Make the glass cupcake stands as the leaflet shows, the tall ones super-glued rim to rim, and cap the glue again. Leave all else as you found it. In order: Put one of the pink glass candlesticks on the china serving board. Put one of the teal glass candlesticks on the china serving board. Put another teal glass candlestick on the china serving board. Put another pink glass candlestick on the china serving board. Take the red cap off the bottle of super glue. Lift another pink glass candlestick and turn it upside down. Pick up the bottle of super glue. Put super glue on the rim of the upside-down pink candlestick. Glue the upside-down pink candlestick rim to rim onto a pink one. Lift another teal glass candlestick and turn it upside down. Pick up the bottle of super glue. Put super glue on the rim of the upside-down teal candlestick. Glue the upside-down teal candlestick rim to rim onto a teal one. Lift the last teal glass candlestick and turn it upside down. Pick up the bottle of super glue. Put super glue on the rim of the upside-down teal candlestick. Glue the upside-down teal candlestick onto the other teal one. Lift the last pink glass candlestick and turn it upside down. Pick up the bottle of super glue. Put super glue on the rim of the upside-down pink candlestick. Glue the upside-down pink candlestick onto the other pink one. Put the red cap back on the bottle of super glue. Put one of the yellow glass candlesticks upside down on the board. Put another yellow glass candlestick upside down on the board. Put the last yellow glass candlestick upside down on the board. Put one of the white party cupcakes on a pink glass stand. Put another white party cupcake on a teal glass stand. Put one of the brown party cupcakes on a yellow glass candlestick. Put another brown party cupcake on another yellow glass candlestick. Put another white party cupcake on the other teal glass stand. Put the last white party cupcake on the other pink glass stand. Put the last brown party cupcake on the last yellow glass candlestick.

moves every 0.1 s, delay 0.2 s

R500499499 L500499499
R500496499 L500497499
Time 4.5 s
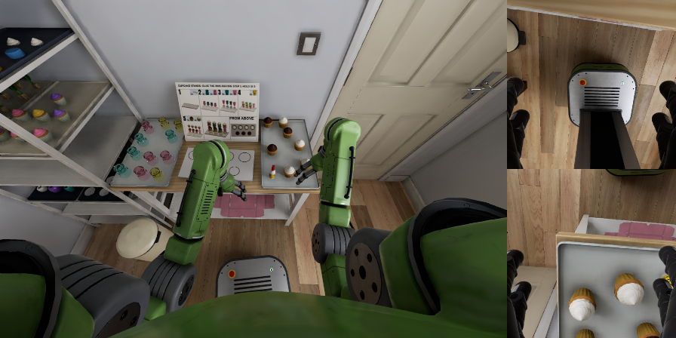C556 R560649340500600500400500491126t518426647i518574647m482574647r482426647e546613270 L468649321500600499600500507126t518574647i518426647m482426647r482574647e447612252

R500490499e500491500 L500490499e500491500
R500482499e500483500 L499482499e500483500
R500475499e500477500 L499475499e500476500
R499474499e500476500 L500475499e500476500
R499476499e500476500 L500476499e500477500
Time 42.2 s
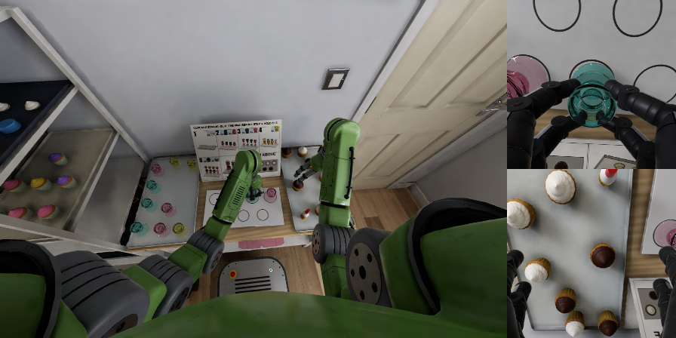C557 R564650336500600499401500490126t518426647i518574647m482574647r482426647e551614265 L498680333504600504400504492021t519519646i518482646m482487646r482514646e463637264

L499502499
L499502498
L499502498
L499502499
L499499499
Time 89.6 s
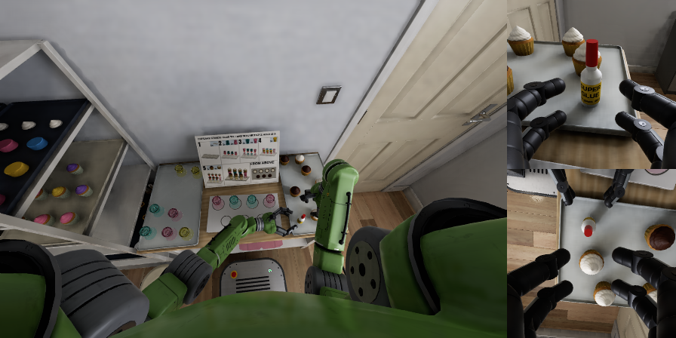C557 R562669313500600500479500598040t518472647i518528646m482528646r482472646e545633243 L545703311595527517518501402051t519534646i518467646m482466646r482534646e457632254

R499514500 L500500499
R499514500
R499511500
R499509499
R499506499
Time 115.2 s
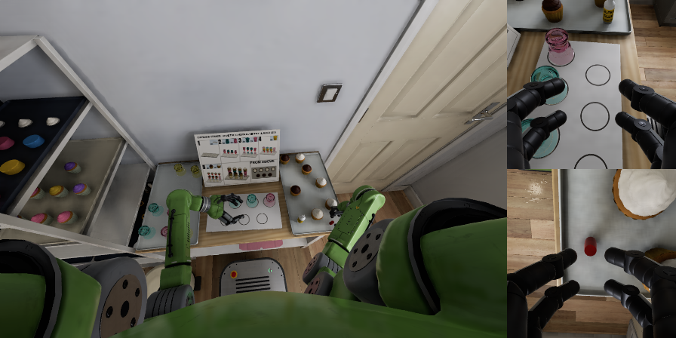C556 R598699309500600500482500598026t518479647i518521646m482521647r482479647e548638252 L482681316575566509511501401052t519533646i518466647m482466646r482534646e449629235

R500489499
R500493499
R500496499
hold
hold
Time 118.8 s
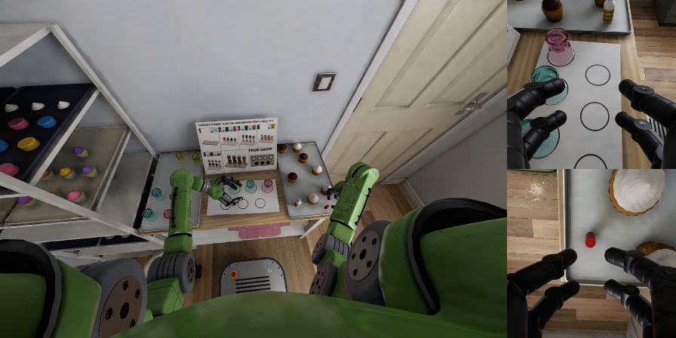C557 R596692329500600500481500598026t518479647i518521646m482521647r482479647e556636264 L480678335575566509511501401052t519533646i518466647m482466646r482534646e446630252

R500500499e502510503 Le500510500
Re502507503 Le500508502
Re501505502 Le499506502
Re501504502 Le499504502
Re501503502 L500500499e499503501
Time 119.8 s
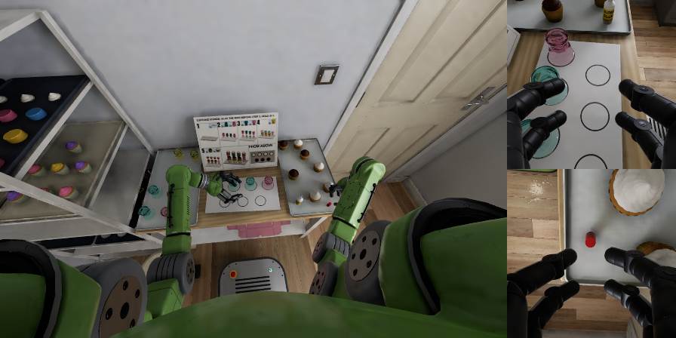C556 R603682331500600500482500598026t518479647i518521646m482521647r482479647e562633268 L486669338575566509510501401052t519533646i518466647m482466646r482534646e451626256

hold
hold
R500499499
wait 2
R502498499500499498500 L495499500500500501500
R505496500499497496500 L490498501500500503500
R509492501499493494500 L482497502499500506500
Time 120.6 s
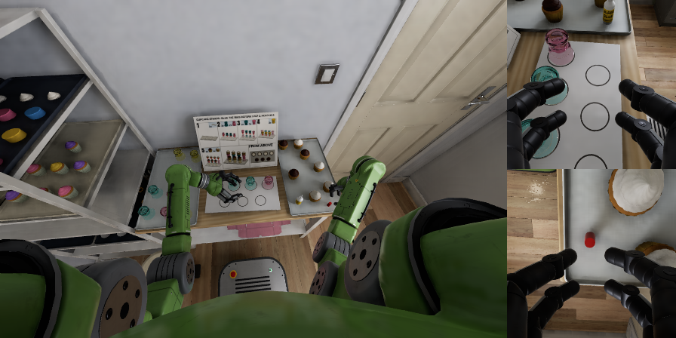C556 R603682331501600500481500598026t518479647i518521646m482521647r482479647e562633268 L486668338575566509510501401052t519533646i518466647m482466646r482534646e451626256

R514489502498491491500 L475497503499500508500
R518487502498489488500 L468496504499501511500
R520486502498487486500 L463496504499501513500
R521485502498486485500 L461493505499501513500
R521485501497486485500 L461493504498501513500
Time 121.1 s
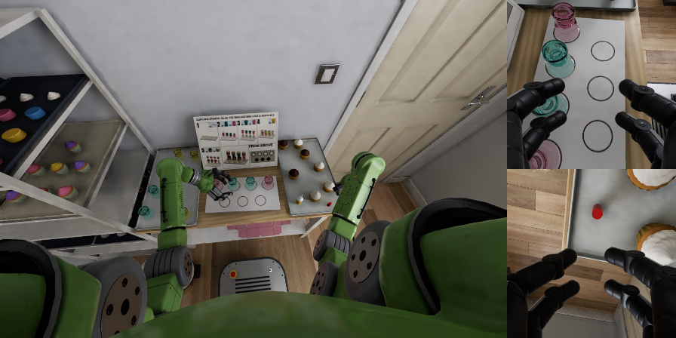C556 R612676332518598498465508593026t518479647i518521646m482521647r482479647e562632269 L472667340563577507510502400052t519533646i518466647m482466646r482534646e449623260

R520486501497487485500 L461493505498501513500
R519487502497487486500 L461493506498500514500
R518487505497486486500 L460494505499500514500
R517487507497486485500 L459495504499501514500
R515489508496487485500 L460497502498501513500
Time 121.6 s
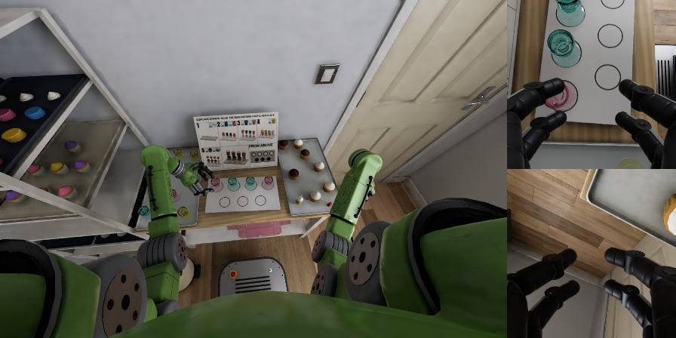C556 R624669334543590501447524581026t518479647i518521646m482521647r482479647e561632269 L450664344544590505509501400052t519533646i518466647m482466646r482534646e446618267

R514490509496487485500 L460500500499500513500
R514490510496486486500e498501499 L461504499499500512500e493505507
R513490509496486486500 L461507498499500512500
R512490509496486486500 L460508498499500512500
R511490510496486485500 L461508497499500512500
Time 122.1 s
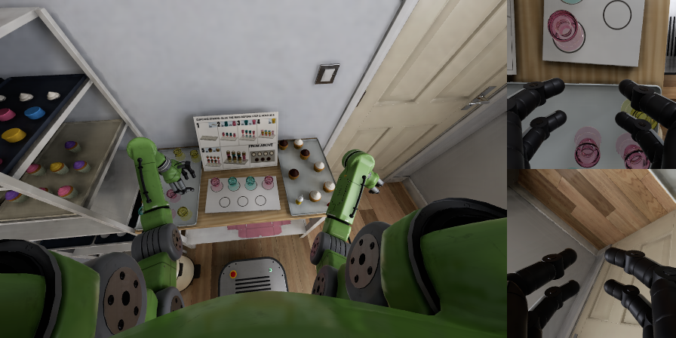C556 R632663340564577508438545564026t518479647i518521646m482521647r482479647e560633268 L428665344523597502508500400052t519533646i518466647m482466646r482534646e442618272

R510489511496487485500 L463508497499500512500
R508489512496487486500 L465509497500500512500
R505489514495487486500 L470510498500500510500
R502489514495487485500 L478511498500500508500
R500489515495487485500 L487514498500500505500
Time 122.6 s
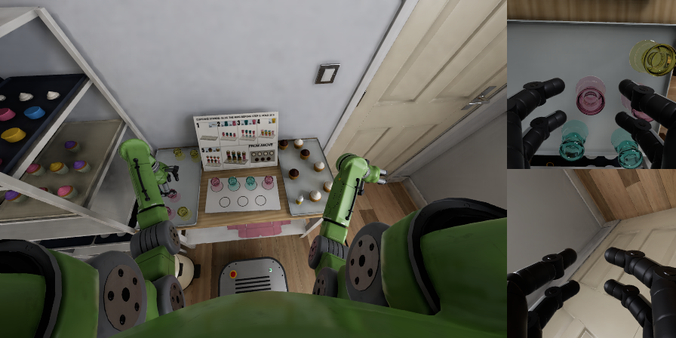C556 R638656347578559519439566544026t518479647i518521646m482521647r482479647e558634266 L408670343504600500508500400052t519533646i518466647m482466646r482534646e438621274

R500488515495487486500 L494516499
R500488515495487486500 L498515499500500501500
R500488515495487486500 L500513500
R499489516495487485500 L501509500
R496489517495487485500 L501506499
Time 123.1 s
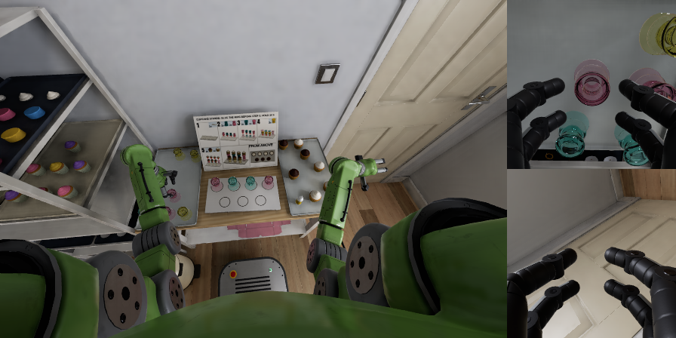C556 R638650356585541533451584522026t518479647i518521646m482521647r482479647e557635264 L404678343500600500508500400052t519533646i518466647m482466646r482534646e438624274

R492490517495487485500
R489490516495487485500
R487490516494487485500
R486489516494488485500
R485489517495488486500
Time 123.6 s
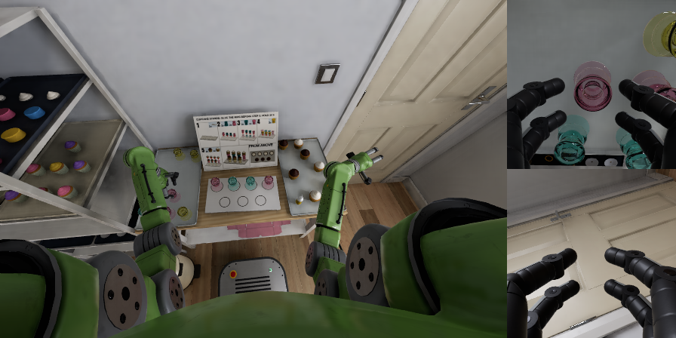C556 R633643367583520551475597502026t518479647i518521646m482521647r482479647e556637262 L404680343499600500508500400052t519533646i518466647m482466646r482534646e438625274

R485489517495488486500
R487490515495489487500
R489492512496490488500
R492494509497492491500
R495496505499495495500
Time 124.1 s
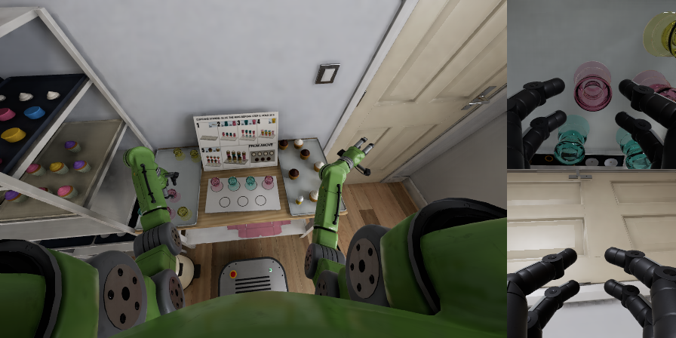C556 R626638376576508565497600491026t518479647i518521646m482521647r482479647e555637261 L405680343499600500508500400052t519533646i518466647m482466646r482534646e438625274

R498497502500498498500
hold
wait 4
R501499498
hold
hold
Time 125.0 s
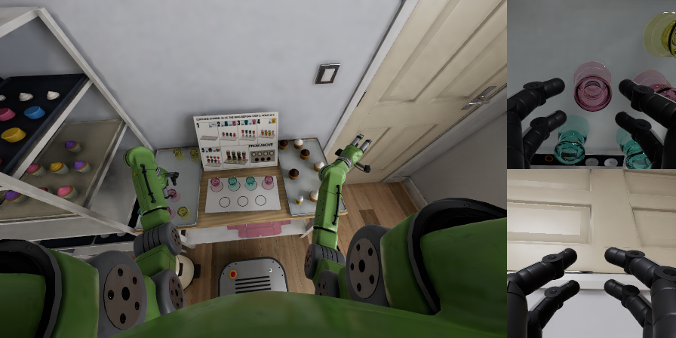C556 R625637378574505568502599490026t518479647i518521646m482521647r482479647e555637261 L405680343499600500508500400052t519533646i518466647m482466646r482534646e438625274

hold
L500501499
L499503499
L499505499
L500507499
L500510498
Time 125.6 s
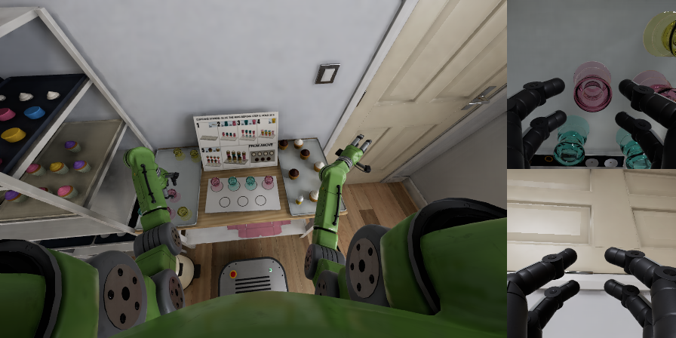C556 R625637377574505568502599490026t518479647i518521646m482521647r482479647e555637261 L404681343499600500508500400052t519533646i518466647m482466646r482534646e438625274

L500512498
L500511499
L500509499
L500506499
L500503500
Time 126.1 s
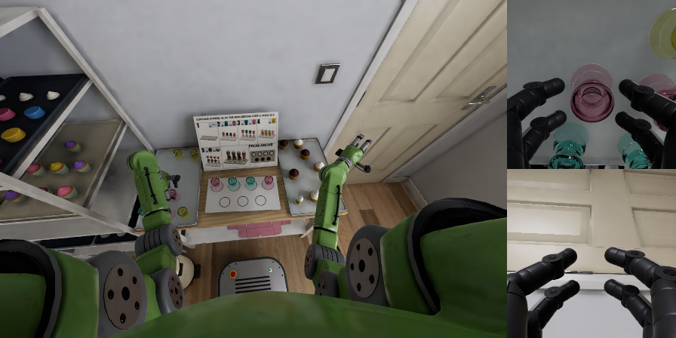C556 R625637377574505568502599490026t518479647i518521646m482521647r482479647e555637261 L404686343499600500508500400052t519533646i518466647m482466646r482534646e438627273

hold
L500500499
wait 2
Lt499496500i500505500m500504500r500495500
hold
Lt500496500i500505500m500504500
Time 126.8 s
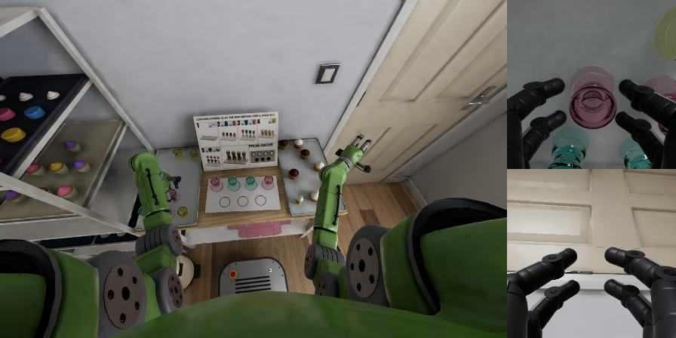C556 R625637377574505568502599490026t518479647i518521646m482521647r482479647e555637261 L404688343499600500508500400050t519533646i518467647m482467646r482533646e438627273

Lt500496500i500505500m500504500r500496500
Lt500496500i500505500m500504500r500495500
Lt500496500i500505500m500504500
Lt500496500i500505500m500504500r500496500
Lt500496500i500505500m500504500r500496500
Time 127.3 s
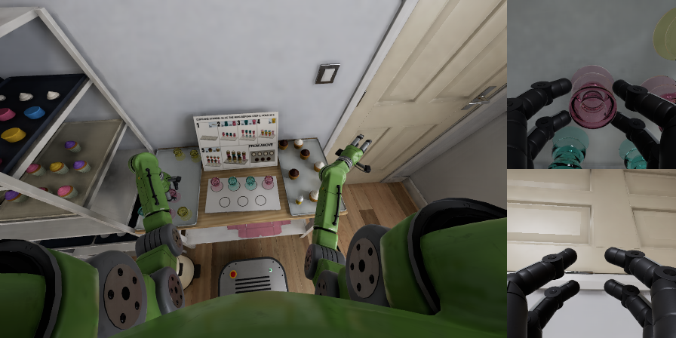C556 R625637377574505568502599490026t518479647i518521646m482521647r482479647e555637261 L404688343499600500508500400036t518526646i518474647m482473646r482526646e438627273

Lt500496500i500505500m500504500r500496500
Lt500496500i500505500m500504500r500496500
Lt500496500i500505500m500504500r500496500
Lt500501500i500505500m500504500r500496500
Li500505500m500504500r500496500
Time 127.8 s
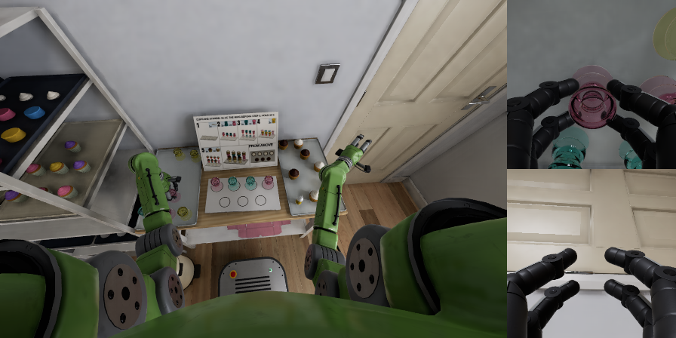C556 R625637377574505568502599490026t518479647i518521646m482521647r482479647e555637261 L404688343499600500508500400024t518521646i518481647m482478646r482520646e439627273

Li500501499m500504500r500496500
Li500500499m500504500r500501500
Lm500504500r500501500
Lt500498500i500505499m500503499r500495499
Lt500492498i500513496m500510496r500487496
Lt500490497i500515494m500513495r500484494
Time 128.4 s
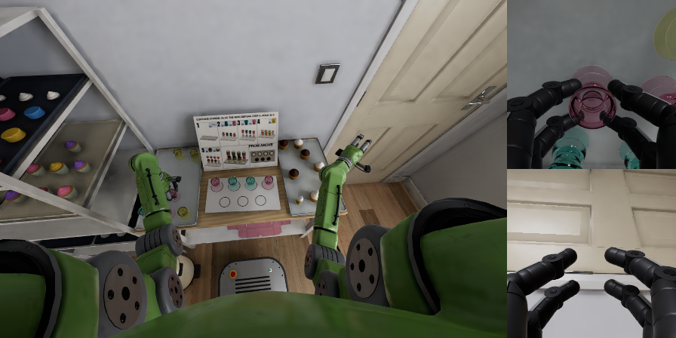C556 R625637377574505568502599490026t518479647i518521646m482521647r482479647e555637261 L404688343499600500508500400024t518523646i518483646m482483646r482520647e438627273

hold
Lt500493498i500514495
Lm500511496
hold
hold
hold
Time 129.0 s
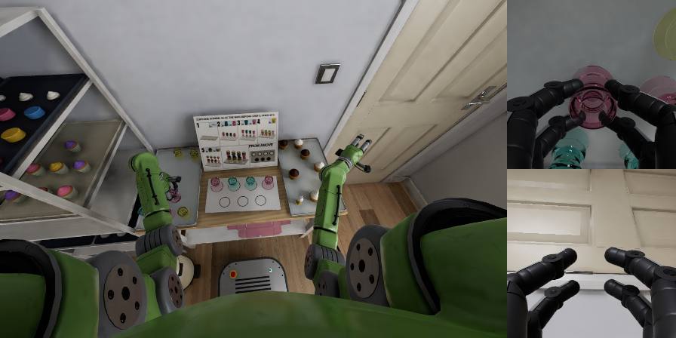C556 R625637377574505568502599490026t518479647i518521646m482521647r482479647e555637261 L404688343499600500508500400019t519519646i518484646m482485646r482517646e439627273

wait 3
Rt500498501i500503501m500503501r500497501
Rt500485504i500515504m500516504r500485504
Rt500469504i500534504m500534504r500466504
Rt500455500i500545500m500545500r500456500 Li500515494
Rt500463496i500539496m500539496r500461496
Rt500478496r500476495
Rt500490497
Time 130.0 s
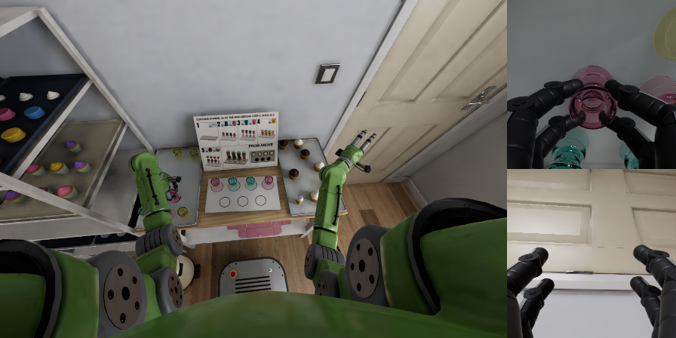C556 R625637377574505568502599490112t518435649i518564650m482564650r482437650e555637261 L404688343499600500508500400019t519519646i518485646m482485646r482517646e439627273

hold
hold
Rt500500501i500501500
Rt500501500
R498499500500499499500t500509500i500494500m500494500r500506500 L500497499
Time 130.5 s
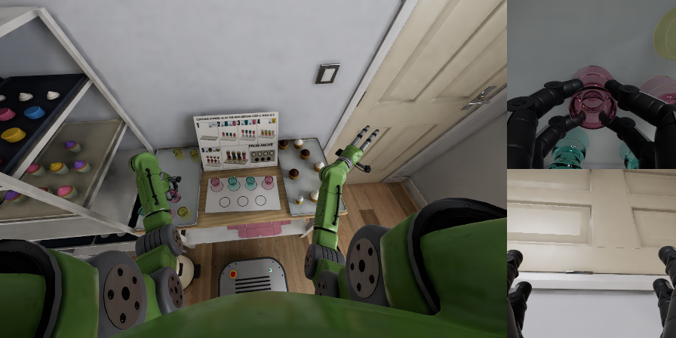C556 R625637377574505568502599490126t518425646i518574647m482574647r482427647e555637261 L404688343499600500508500400019t519519646i518485646m482485646r482517646e439627273

R495499502500497499500t500512500i500488500m500489500r500511500 L500494499
R490498506500495498500t500511500i500488500m500488500r500512500 L500490499
R483496510501492496500t500509500i500489500m500489500r500511500 L500484499
R476494515501488494500t500506500i500489500m500489500r500511500 L500478500
R472492518501486493500t500505500i500489500m500489500r500511500 L500475499t500493497i500517493m500512495r500483494e499496503
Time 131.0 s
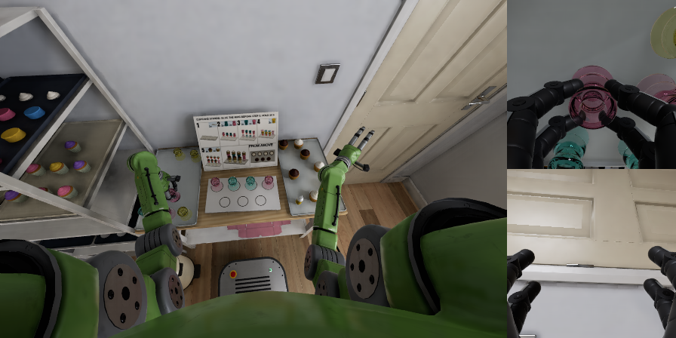C556 R620636380569503573507599490105t518439647i518561647m482561647r482440647e555637261 L404684343499600500508500400019t519519646i518485646m482485646r482517646e439626273

R470492519501484492500t500505500i500489500m500489500r500511500 L501475499t500491497i500519492m500514494r500482493
R468491520501484492500t500506500i500489500m500489500r500511500 L503475500500500498500t500490496i500521491m500516493r500480492
R467491521501484492500t500507500i500490500m500490500r500505500 L509476501500500495500i500521490
R467491521501483492500t500508500i500496500m500496500r500505500 L517479500501500491500i500520491
R467492520501483492500t500509500i500497500m500497500r500504500 L525481500501500487500
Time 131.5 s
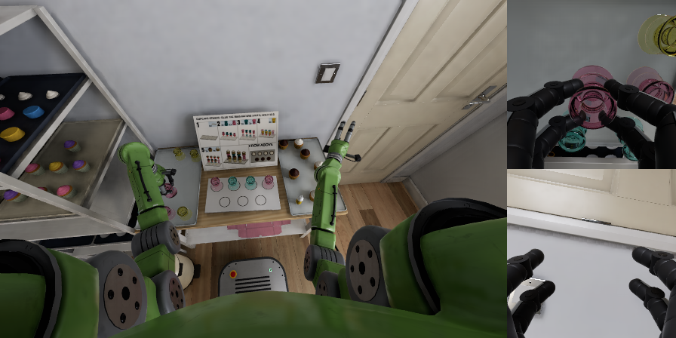C557 R600634393544493590524597496077t518450647i518543647m482543647r482455647e553641261 L405673342504600501508500400018t519519645i518485646m482485646r482517646e437625273

R468493517501484492500t500498500i500498500r500502500 L532482501501500483500
R469496513501484491500t500502500i500490499m500490499r500509499 L537484501501500481500
R469499508501484490500t500500499i500499500m500499500r500501500 L538485500502500480500
R469501504500485490500t500504499 L539486500502500479500
R469503501500485489500t500504499 L539486499501500479500
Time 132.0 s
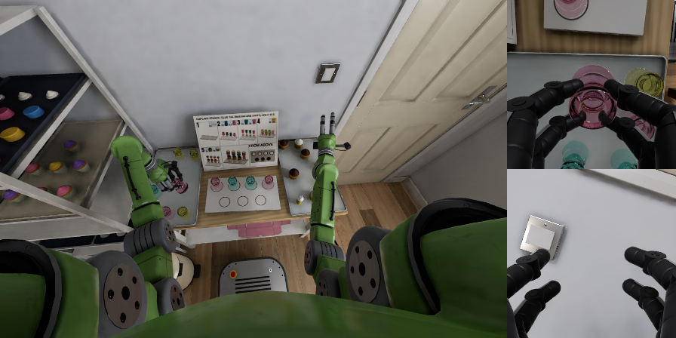C557 R583631400518487598538592506067t518454647i518537646m482537646r482461646e554640264 L422665343530595503508501400018t519518645i518485646m482485646r482517646e437617272

R469504500500485489500t500504500r500499500 L539487499501500479500e501494498
R470504499500485489500 L539487499502500479500
R469504499500485490500 L538488500502500479500
R468503499500485490500 L538489500502500478500
R467503500500486489500 L537489501502500478500
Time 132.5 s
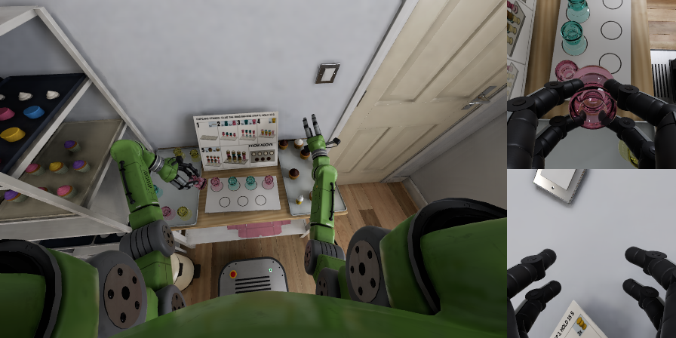C557 R566633401490486599552584517066t518459646i518541647m482541647r482459647e554640264 L443658343562578506509501400018t519518645i518485646m482486646r482517646e438614270

R468502500500486489500 L535489501502500479500
R469501499500485489500 L534490501502500479500
R470502496501485489500e502497506 L534490500502500479500e504509498
R472503493502485490500 L534490500502500479500t499491497i501521491m501515494r501480492
R475503489504485491500 L535490500502500479500
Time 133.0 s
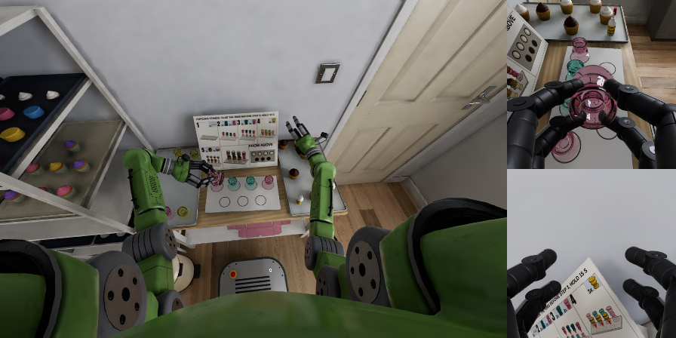C557 R548635401463491592562572532066t518459646i518541647m482541647r482459647e555639267 L462652344586550508509501400018t519518645i518485646m482486646r482517646e440616268

R477503486505485491500 L534490501502500480500
R479504482506485492500 L534490501502500480500
R479504481506485492500 L532490500502500480500
R480503481507485492500 L529492500501500482500
R480503481507485492500 L523494500501500486500
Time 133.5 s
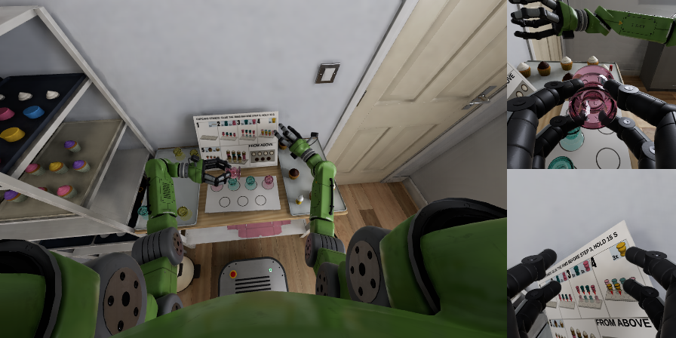C557 R534638393439491579561558554066t518459646i518541647m482541647r482459647e555639269 L480645345598516509509501400017t519518645i518485646m482486646r482517646e443621267

R481503480507485492500 L516496499501499491500
R481503480507485492500 L508498498501499495500
R480502480507485492500 L503499498i501520491m501515494r501480492
R480502481507485492500 Li501521491m501515494r501480492
R480502481507485492500 Lt499492497i501521491m501515493r501480492
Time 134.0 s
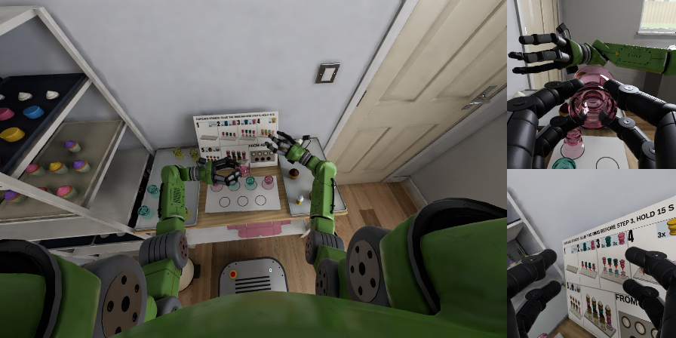C557 R523640382419493559551542575066t518459646i518541647m482541647r482459647e556639271 L488643345600501509509501400017t519518645i518485646m482486646r482517646e445623266

R483503480507485493500 Li501521491m501515493r501480492
R486502477508485495500 Li501521491m501514493r501480492
R489502474508485496500 Li501521491m501514493r501480492
R492501472509484497500 Li501521490m501514493r501480491
R494500471509484498500 Li501521490m501514493r501480491
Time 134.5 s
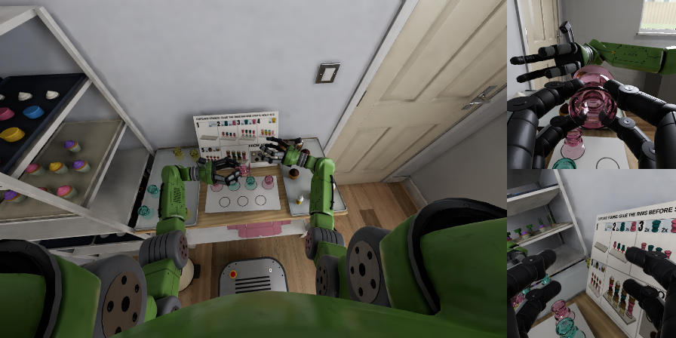C557 R514642370406497535533525591066t518459646i518541647m482541647r482459647e556639273 L488643345600501510510501400017t518518645i518485646m482486646r482517646e445623266

R495500471509484498500 Li501521491m501514494r501480492
R495501471509484498500 Li501521491m501514494r501480492
R496501470509484498500 Li501521491m501514494r501480492
R496500472508485498500 Li501521490m501514493r501480492
R496499476508487498500 Li501521490m501514493r501480492
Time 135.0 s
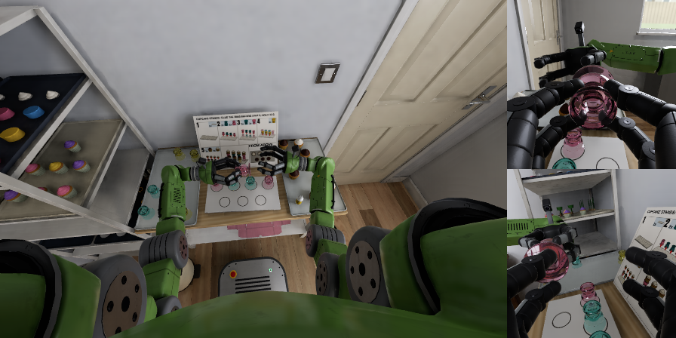C557 R511643354400497508507509599066t518459646i518541647m482541647r482459647e556638275 L488643345600501510510501400017t518518645i518485646m482486646r482517646e445623267

R497499481506490499500 Li501521490m501514493r501480492
R498499487504493500500 Li501521491m501514494r501480492
R498499492502495500500 Li501521491m501514494r501480492
R499499496 Li501521490m501514493r501480491
Li501521490m501514493r501480491
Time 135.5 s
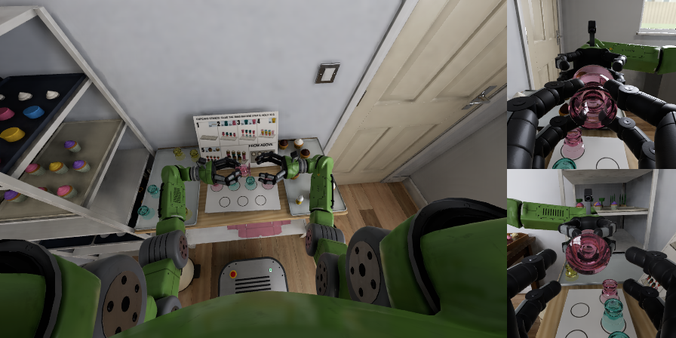C557 R510643345400499492492499600066t518459646i518541647m482541647r482459647e556638276 L488643345600501510509501400017t518518645i518485646m482486646r482517646e445623267

Li501521490m501514493r501480491
Li501521490m501514494r501480492
R499499499 Li501521490m501514494r501480492
R497499498 Li501521490m501514494r501480492
R494499498 Li501521490m501514494r501480492
R491499498500501499500 Li501521490m501514494r501480492
R488499498 Li501521490m501514494r501480492
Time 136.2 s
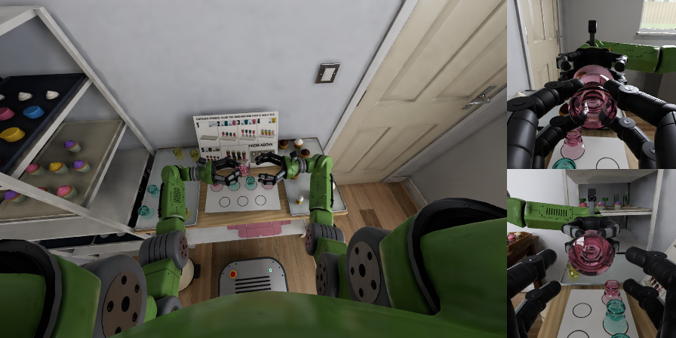C557 R509643345400499491491500600066t518459646i518541647m482541647r482459647e556638276 L488643345600501510509501400017t518518645i518485646m482486646r482517646e445623266

R486499497500501499500 Li501521490m501514494r501480492
R485499497 Li501521490m501514494r501480492
R485499498501501500500 Li501521490m501514494r501480492
R487500498 Li501521490m501514494r501480492
R488500498500501500500 Li501521490m502514494r501480492
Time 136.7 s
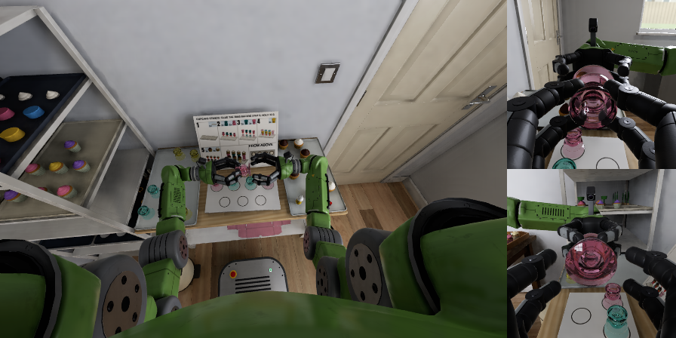C557 R501643344400501492492499600066t518459646i518541647m482541647r482459647e554639273 L488643345600501509509501400017t518518645i518485646m482486646r482517646e445623267

R491499498 Li501521490m502514494r501480492
R494499498 Li501521490m502514494r502480492
R497500499 Li501521490m502514494r502480492
R499500499 Li501521490m502514494r502480492
Li501521490m502514494r502480492
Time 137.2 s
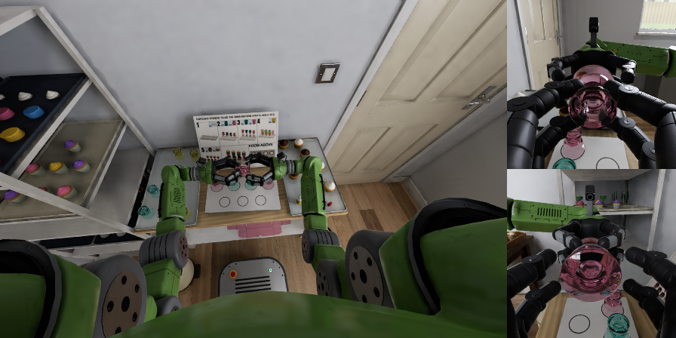C557 R497643344400501493493499600066t518459646i518541647m482541647r482459647e553639272 L488643345600501510509501400017t518518645i518485646m482486646r482517646e445623267

Li501521490m502514494r502480492
Li502521490m502514494r502480492
Rt500505500i500495500m500495500r500505500 Li502521490m502514494r502480492
Li502521490m502514494r502480492
Rt500505500i500495500r500505500 Li502521490m502514494r502480492
Rt500505500i500495500m500495500r500505500 Li502521490m502514494r502480492
Rt500505500i500495500m500495500r500505500 Li502521490m502514494r502480492
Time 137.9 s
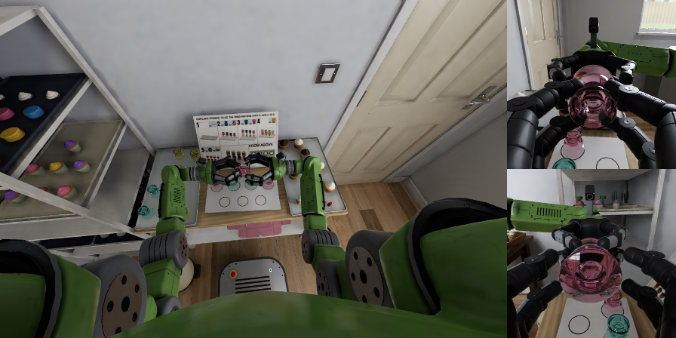C557 R497643344400501493493499600058t518463646i518537647m482537647r482463647e553639272 L488643345600501510509501400017t518518645i518485646m482486646r482517646e445623267

Rt500505500i500495500m500495500r500505500 Li502521490m502514494r502480492
Rt500505500i500495500m500494500r500505500 Li502521490m502514494r502480492
Rt500505500i500495500m500494500r500505500 Li502521490m502514494r502480492
Rt500505500i500494500m500494500r500505500 Li502521490m502514494r502480492
Rt500505500i500494500m500494500r500505500 Li502521490m502514494r502480492
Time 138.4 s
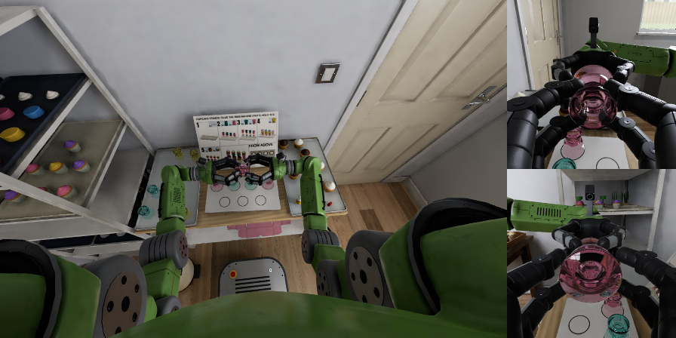C557 R497643344400501493493499600044t518470647i518531647m482531647r482469647e553639272 L488643345600501510509501400017t518518645i518485646m482486646r482517646e445623267

Rt500499500i500494500m500494500r500505500 Li502521490m502514494r502480492
Ri500494500m500494500r500505500 Li502521490m502514494r502480492
Ri500499500m500494500r500505500 Li502521490m502514494r502480492
Rm500494500r500505500 Li502521490m502514494r502480492
Rt500502500i500497499m500497499r500502499 Li502521490m502514494r502480492
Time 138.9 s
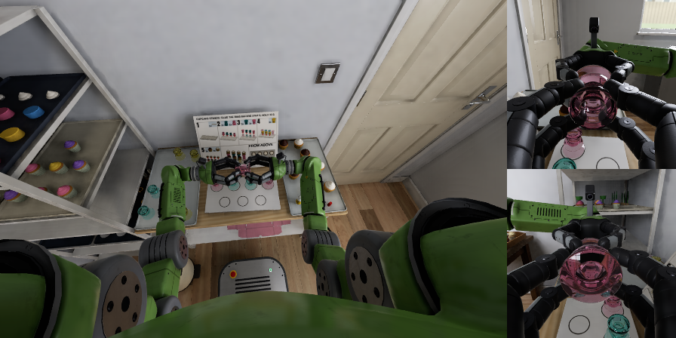C557 R497643344400501493493499600037t518471647i518524647m482522647r482476647e553639272 L488643345600501510510501400017t518518645i518485646m482486646r482517646e445623266

Rt500507499i500489497m500490497r500509497 Li502521490m502514494r502480492
Rt500511497i500483495m500485494r500515495 Li502521490m502514494r502480492
Rr500515495 Li502521490m502514494r502480492
Li502521490m502514494r502480492
Ri500485495 Li502521490m502514494r502480492
Ri500484495m500486495r500514496 Li502521490m502514494r502480492
Rt500510497i500482494m500484494r500516495 Li502521490m502514494r502480492
